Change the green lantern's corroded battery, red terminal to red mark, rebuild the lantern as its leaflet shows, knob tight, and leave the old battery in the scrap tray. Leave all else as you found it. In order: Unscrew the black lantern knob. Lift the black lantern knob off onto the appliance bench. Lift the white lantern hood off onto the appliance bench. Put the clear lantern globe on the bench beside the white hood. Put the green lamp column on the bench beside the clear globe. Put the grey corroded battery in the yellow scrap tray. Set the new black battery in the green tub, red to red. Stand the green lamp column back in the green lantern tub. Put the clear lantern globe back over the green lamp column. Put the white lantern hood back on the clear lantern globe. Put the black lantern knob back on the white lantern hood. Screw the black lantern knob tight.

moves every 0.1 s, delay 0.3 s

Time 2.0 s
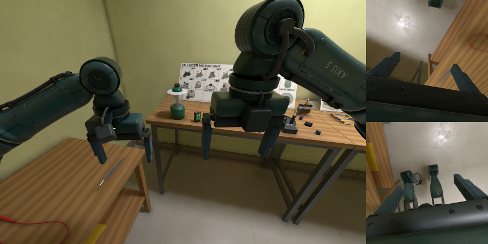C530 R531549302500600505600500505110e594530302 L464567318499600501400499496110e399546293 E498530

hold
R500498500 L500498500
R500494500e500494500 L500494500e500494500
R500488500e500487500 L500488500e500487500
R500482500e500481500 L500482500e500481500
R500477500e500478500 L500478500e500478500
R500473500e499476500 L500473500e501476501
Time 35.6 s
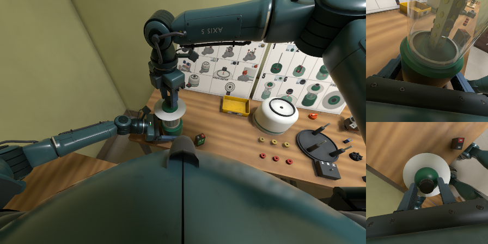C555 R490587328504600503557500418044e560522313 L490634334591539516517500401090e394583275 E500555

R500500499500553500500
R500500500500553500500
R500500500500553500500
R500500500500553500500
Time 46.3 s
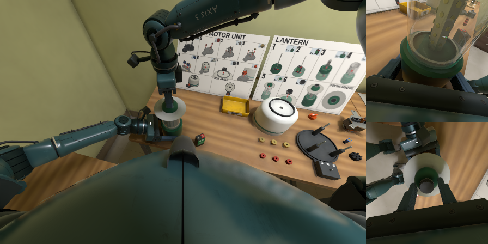C555 R489586338495600499488500599044e552504307 L490634334591539516517500401090e394583275 E500555

R500500500500500500460
R500500500500500500460
R500500500500500500465
hold
hold
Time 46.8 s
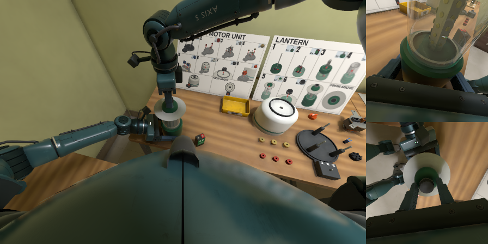C555 R490587338495600499490500600035e552504307 L490634334591539516517500401090e394583275 E500555

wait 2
R500500500500490500500
R500499500500479500500
R500499500500467500500
R500499500500458500500
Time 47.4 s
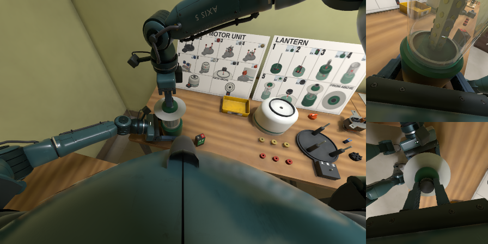C555 R490587337495600499490500600029e552504307 L490634334591539516517500401090e394583275 E500555

R500499500500455500500
R500499500500454500500
R500499500500453500500
R500499500500453500500
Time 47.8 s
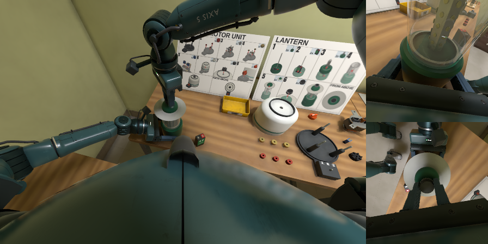C555 R487586337496600497447500585029e554507308 L490634334591539516517500401090e394583275 E500555

R500499500500453500500
R500499500500454500500
R500499500500454500500
R500499499500453500500
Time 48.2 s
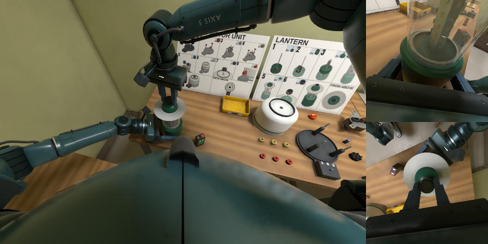C555 R485586336499600495405500531029e556511310 L490634334591539516517500401090e394583275 E500555

R500499499500453500500
R500499499500453500500
R500499500500454500500
R500499500500454500500e502505501
